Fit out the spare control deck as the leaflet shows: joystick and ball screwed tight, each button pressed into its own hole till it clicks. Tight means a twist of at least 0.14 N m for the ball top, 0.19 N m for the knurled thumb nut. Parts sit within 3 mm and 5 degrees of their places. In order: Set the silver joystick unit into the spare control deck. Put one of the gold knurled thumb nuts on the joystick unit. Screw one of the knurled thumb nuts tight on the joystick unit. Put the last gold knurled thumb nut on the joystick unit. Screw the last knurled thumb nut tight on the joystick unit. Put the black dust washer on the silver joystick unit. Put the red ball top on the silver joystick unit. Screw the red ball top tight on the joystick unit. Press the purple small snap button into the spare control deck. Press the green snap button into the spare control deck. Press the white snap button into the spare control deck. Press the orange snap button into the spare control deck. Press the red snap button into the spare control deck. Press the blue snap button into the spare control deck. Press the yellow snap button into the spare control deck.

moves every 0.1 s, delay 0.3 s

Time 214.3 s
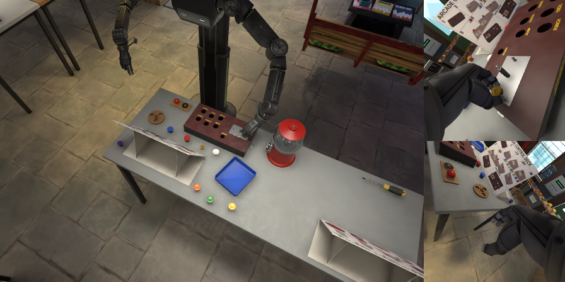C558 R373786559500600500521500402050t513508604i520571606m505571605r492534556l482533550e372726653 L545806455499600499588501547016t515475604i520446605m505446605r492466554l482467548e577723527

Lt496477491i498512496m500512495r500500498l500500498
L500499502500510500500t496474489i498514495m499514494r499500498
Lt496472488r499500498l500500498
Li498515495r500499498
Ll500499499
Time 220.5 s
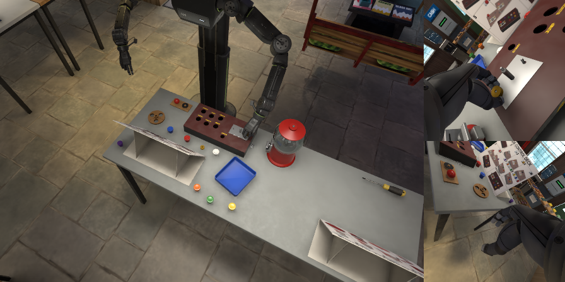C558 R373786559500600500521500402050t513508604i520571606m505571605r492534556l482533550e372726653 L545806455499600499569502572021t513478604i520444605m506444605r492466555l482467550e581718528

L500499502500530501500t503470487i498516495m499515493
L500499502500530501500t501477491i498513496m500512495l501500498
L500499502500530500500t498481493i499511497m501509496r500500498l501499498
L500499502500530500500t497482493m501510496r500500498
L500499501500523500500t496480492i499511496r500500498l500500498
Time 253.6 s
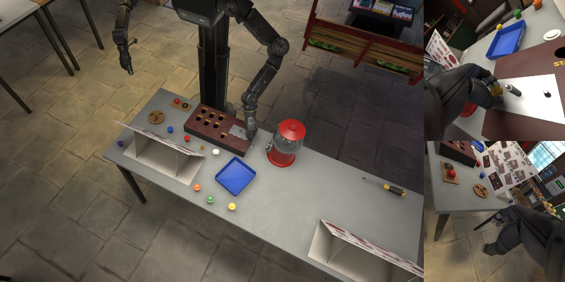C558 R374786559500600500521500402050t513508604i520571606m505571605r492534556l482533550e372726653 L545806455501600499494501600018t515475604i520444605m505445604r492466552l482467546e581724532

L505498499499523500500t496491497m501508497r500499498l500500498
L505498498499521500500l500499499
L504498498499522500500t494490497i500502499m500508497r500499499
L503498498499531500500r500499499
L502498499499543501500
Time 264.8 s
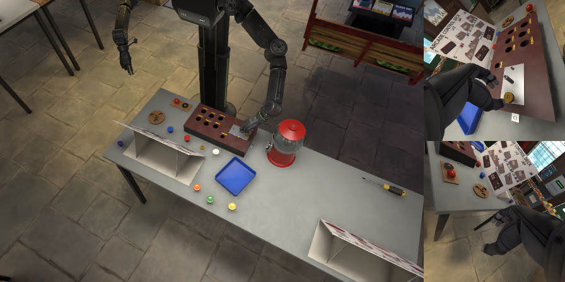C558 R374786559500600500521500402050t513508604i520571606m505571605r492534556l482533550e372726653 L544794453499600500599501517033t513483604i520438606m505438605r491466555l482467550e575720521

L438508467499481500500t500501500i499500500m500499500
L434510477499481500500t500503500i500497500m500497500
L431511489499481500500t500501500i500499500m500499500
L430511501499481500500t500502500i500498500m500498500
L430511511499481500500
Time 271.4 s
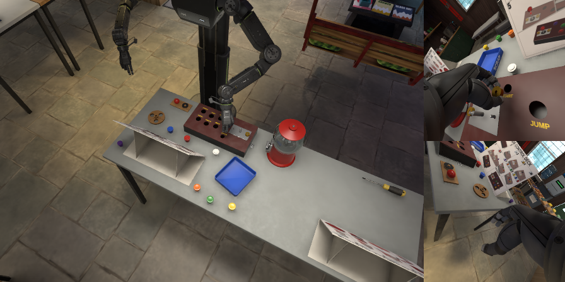C558 R373786559500600500521500402050t513508604i520571606m505571605r492534556l482533550e372726653 L513797458500600498490502599018t513477604i520447605m505446605r492464547l482465542e570730524

hold
hold
hold
L501500501
hold
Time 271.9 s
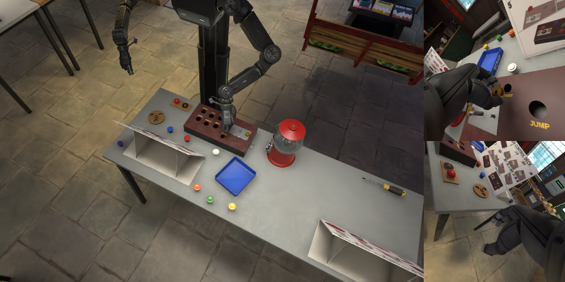C558 R373786559500600500521500402050t513508604i520571606m505571605r492534556l482533550e372726653 L513797458500600498489502599018t513477604i520447605m505446605r492464547l482465542e570730524

hold
R501497501 L500498501
R501491501e500492500 L500491501e499490498
R500481501e500483500 L500481500e499481498
R500472501e500474500 L501472500e500473498
R500467501e499470500 L501466501e500469499
R501466501e499468500 L501465501e500469499
R501470501e500471499 L500469501e499470499
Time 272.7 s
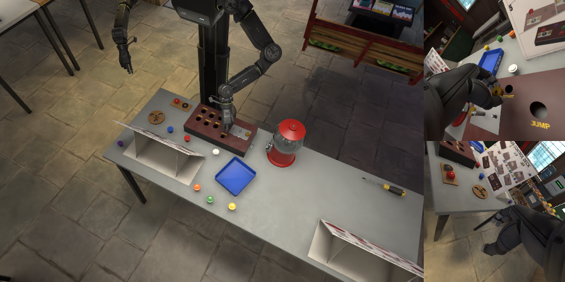C558 R373783559500600500521500402050t513508604i520571606m505571605r492534556l482533550e372724653 L513795458500600498489502599018t513477604i520447605m505446605r492464547l482465542e570728524

R501478501e501477499 L500478501e497477500
hold
hold
hold
hold
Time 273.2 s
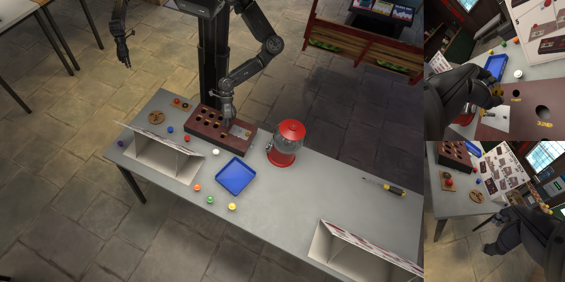C558 R373772559500600500521500402050t513508604i520571606m505571605r492534556l482533550e372712653 L513783458500600498489502599018t513477604i520447605m505446605r492464547l482465542e571716524

hold
L505504503500497500500
L509509505500493500500
L517517508500488500500
L523522510500485500500
L526526513500482500500t500489497
L527528514500481500500
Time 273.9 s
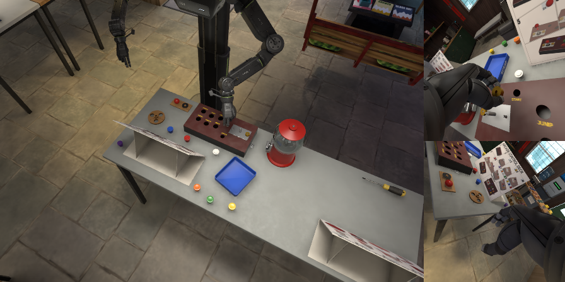C558 R373771559500600500521500402050t513508604i520571606m505571605r492534556l482533550e372711653 L514784459500600498487502599018t513477604i520447605m505446605r492464547l482465542e570715524

L523527513500482500500
L518524511500485500500
L513519508500488499500
L508514506500492499500
L504509503500495499500
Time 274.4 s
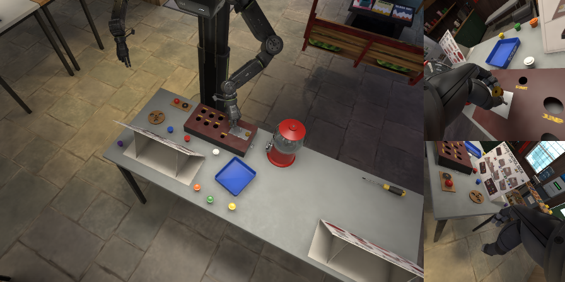C558 R374771559500600500521500402050t513508604i520571606m505571605r492534556l482533550e372711653 L523793463500600498465502594018t513477604i520447605m505446605r492464547l482465542e570719528

L502506502500497500500
hold
hold
hold
L500499501
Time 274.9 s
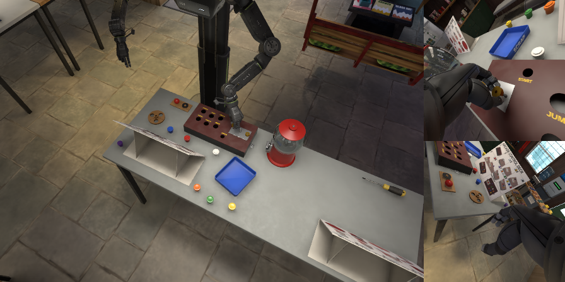C558 R373771559500600500521500402050t513508604i520571606m505571605r492534556l482533550e372711653 L526799465501600499455502589018t513477604i520447605m505446605r492464547l482465542e569722530

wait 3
Le497511510
Le494520520
L500499501e490528528
Le487530531
Le483531532
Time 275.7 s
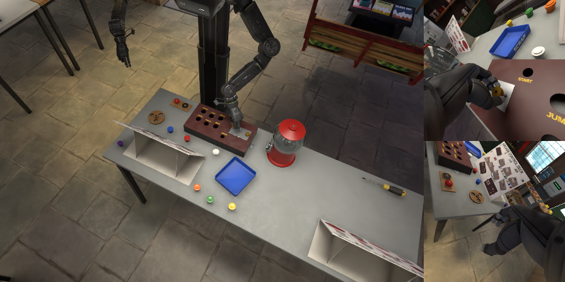C558 R373771559500600500521500402050t513508604i520571606m505571605r492534556l482533550e372711653 L526800465501600499455502589018t513477604i520447605m505446605r492464547l482465542e568723530

L502500501e483527528
Le487518520
hold
hold
hold
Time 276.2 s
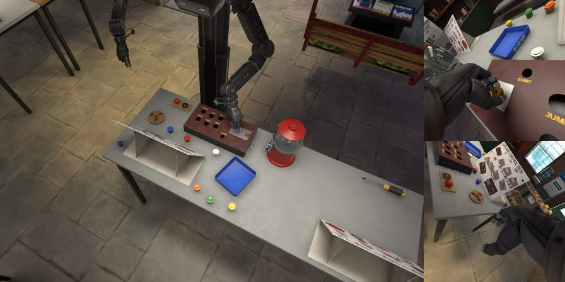C558 R373771559500600500521500402050t513508604i520571606m505571605r492534556l482533550e372711653 L526799465500600499455501589018t513477604i520447605m505446605r492464547l482465542e563734541

L501500501
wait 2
L500501501
L500502501
L500502501
L501502501t502489498
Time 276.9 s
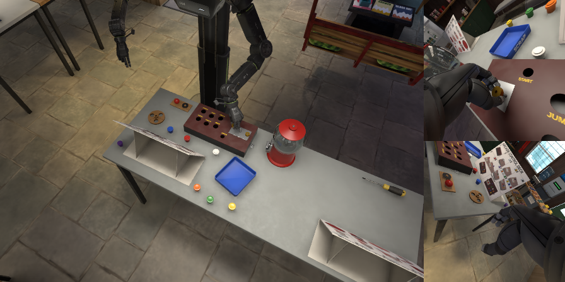C558 R373771559500600500521500402050t513508604i520571606m505571605r492534556l482533550e372711653 L526800465501600499454502589018t513477604i520447605m505446605r492464547l482465542e562736544

L501501500
hold
hold
hold
hold
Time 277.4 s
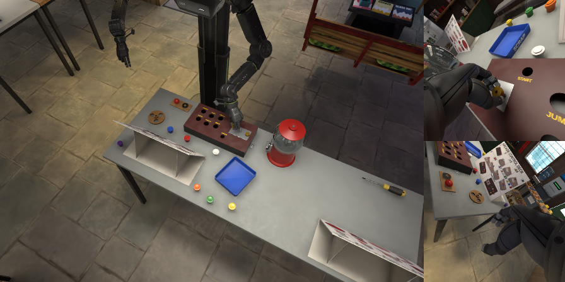C558 R373771559500600500521500402050t513508604i520571606m505571605r492534556l482533550e372711653 L526801465501600499454502589018t513477605i520447605m505446605r492464547l482465542e561736544

L501501500
L501502500
L501503500
L501504500
L500504500
L500504500
L501503500
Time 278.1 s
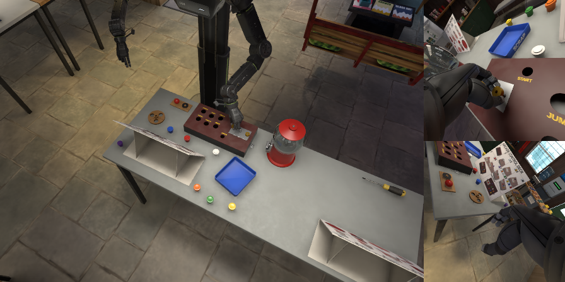C558 R373771559500600500521500402050t513508604i520571606m505571605r492534556l482533550e372711653 L526801465501600499454501589018t513477605i520447605m505446605r492464547l482465542e561736544

L501503500
hold
hold
L501500501
Lt500488496
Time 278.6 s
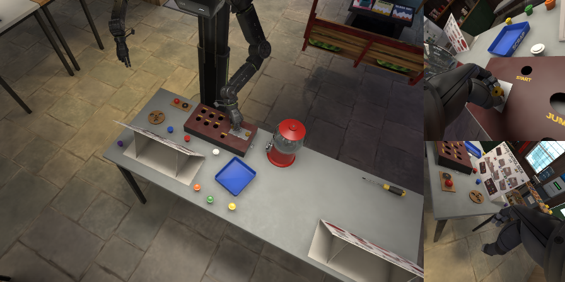C558 R373771559500600500521500402050t513508604i520571606m505571605r492534556l482533550e372711653 L526803464501600499454501589018t513477605i520447605m505447605r492464547l482465542e560737544

hold
hold
L501501501t501486496i499507498m500506498
L501503501t501485496i499508498
L501505501m499507497
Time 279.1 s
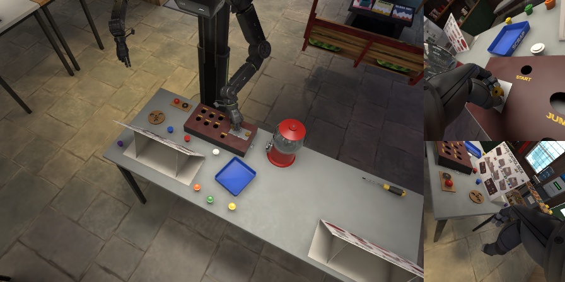C558 R373771559500600500521500402050t513508604i520571606m505571605r492534556l482533550e372711653 L526803464501600499454502589018t513477604i520447605m505447605r492464547l482465542e560737544

L500505501500504500500
L500504501500523500500
L501502501500545500500t502485496m500506498
L501502501500562500500e545458482
L500502501500568501500
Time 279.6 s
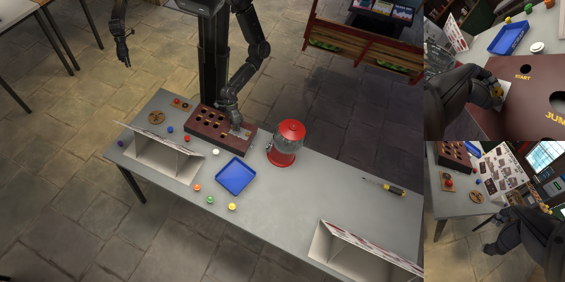C558 R373771559500600500521500402050t513508604i520571606m505571605r492534556l482533550e372711653 L526804465501600499455502589017t513477604i520447605m505447605r492464547l482465542e559737544

L501501501500562501500
L501501502500553501500
L501500502500545501500e509456461
L499500503500539501500
L502499501500530501500e494463461
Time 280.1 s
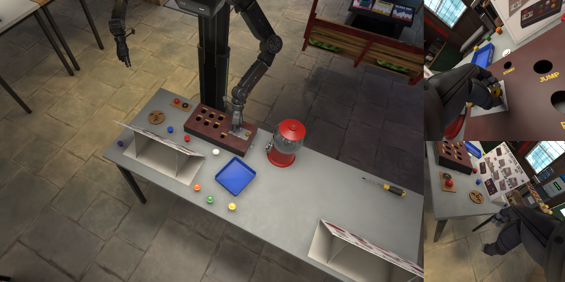C558 R374771559500600500521500402050t513508604i520571606m505571605r492534556l482533550e372711653 L526805465500600499523501597017t512477604i520448605m505447605r492464547l482465542e573724537

L505499499499522500500e495482480
L507498497499518500500t504484496i499501500m500508497e498499498
L505498498499517500500e500512509
L503498499499518501500t498486496i499505498e499516512
L502498499499518501500
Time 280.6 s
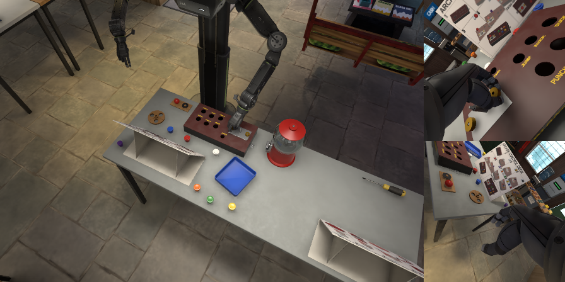C558 R374771559500600500521500402050t513508604i520571606m505571605r492534556l482533550e372711653 L525806465499600500568501574016t513477604i520451604m505446605r492464547l482465542e574709523

L502498499499518501500t495488497
L502498499500522500500
L502499499500536500500t494488496i498506498
L502499499500544500500t496492498i499504499m500505498
L502499499500535501500t499498500i500501500m500501500
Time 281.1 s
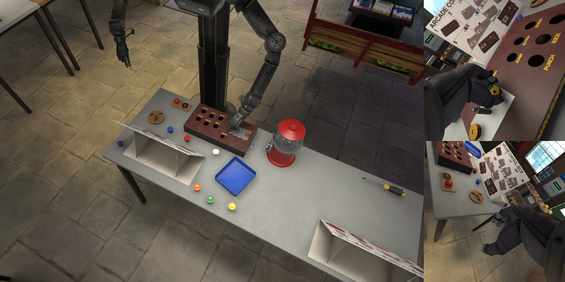C558 R373771559500600500521500402050t513508604i520571606m505571605r492534556l482533550e372711653 L526805465499600499583501556016t517476604i521448605m505446605r492464547l482465542e573714526

L501499499499513502500t500501500i501500500m500499500
L502499499500482501500t500502500i500499500m500499500
L501500500500460500500t499502500i499499500m500498500
L501499501500456500500t499502500i499498500m500498500
L500498502499462501500t498503500i499496499m500496500r500500501l500500501
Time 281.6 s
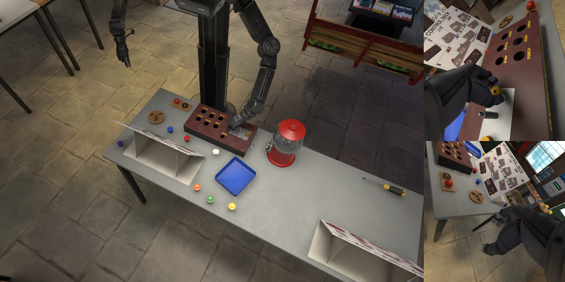C558 R373771559500600500521500402050t513508604i520571606m505571605r492534556l482533550e372711653 L526805465499600500598501519018t518477605i521447606m505445606r492464547l482465542e566719524

L500498502499470501500t497503500i499496499r500503503l500501502
L499499502499474501500t497502500i499496499r500501504l501502505e507485494
L498499502499476502500t497501500i499499500r500503504l500501503
L496498502500473502500r500501506l501502503
L496498502500466502500l501501502
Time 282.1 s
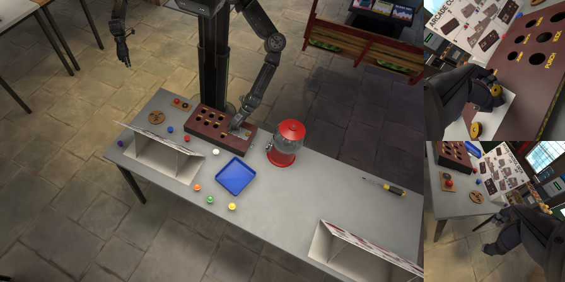C558 R374771559500600500521500402050t513508604i520571606m505571605r492534556l482533550e372711653 L527805465500600499579500562027t516480605i520441605m505441606r492464548l481465543e574714527

L499498500499457500500l501501502e492552551
L504498498498447499500
L509499497498438498500l500500501
L510499498498431498500l500500501
L509500500499428498500t500498499m500501499l500499502
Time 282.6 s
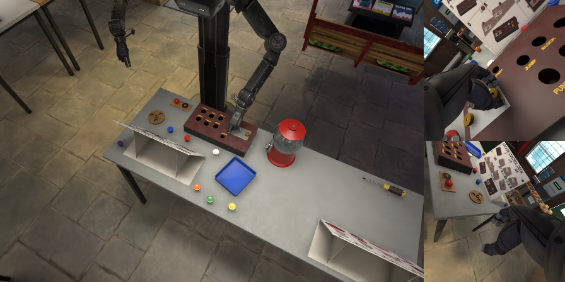C558 R374771559500600500521500402050t513508604i520571606m505571605r492534556l482533550e372711653 L524805466498600500551501586028t513481605i519440605m505440606r492467555l483468548e575719533

L506500502499441499500t500495499i501504500m500505499
L503500503499464499500t500495500m500505500
L501500503499497499500t500501500i500504500m500504500
L501500502500529499500t500501500i500505500m500504500e529483494
L501501501500552499500t500496499i500501500m500501499
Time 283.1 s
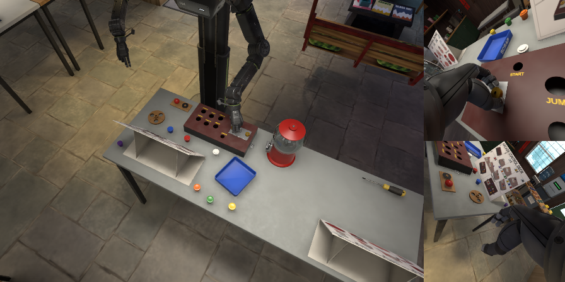C558 R373771559500600500521500402050t513508604i520571606m505571605r492534556l482533550e372711653 L526805464500600499471501596027t513480604i520441605m505442605r492467555l482467550e557741550

L501500501501564500500t501489498i499503499m500503499r500499498l500500498
L501500502500563500500t501484496i499504498m500505498r500500497
L502499501500556501500i499505498m500507497
L502499500500548501500m500509497r500500498l501500498
L503499500501543501500r500500498
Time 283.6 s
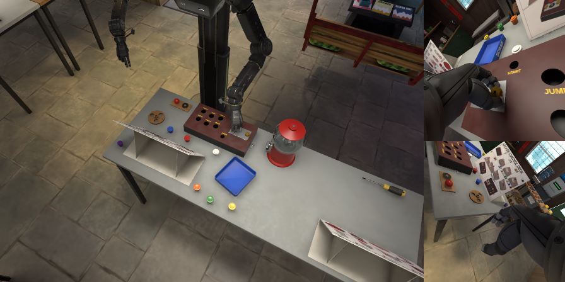C558 R374771559500600500521500402050t513508604i520571606m505571605r492534556l482533550e372711653 L526805465501600498500502600020t513478604i520446605m505445605r492466555l482467550e565736548

L506498499500536501500t499487496i500502500r500500498l501500498
L509497497499530500500i500502500m500508497r500500498l500500498e499471470
L510496496499526500500r500500498l500500498e497493490
L507496497499526500500m500508497r500500498l500500498
L505496497499529501500t493489497i499503499r500499498
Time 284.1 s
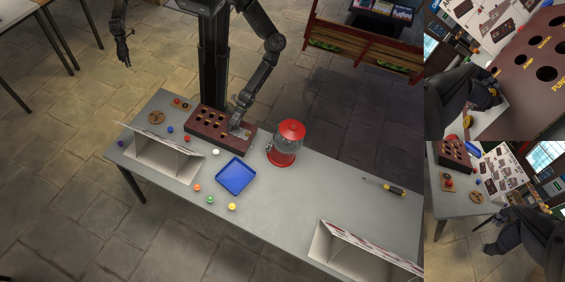C558 R374771559500600500521500402050t513508604i520571606m505571605r492534556l482533550e372711653 L524806466499600500563501578014t514475604i519451603m505447605r492466551l483467547e574716530

L504497497499540501500l500499498
L503497497499549501500t494493498m500508497
L503497496499541502500t497497499i500502500m500503499l500500501
L502497496499522502500t500500499i500501500m500501500r500501501
L502497496499491501500t499501500i500500499m499500500
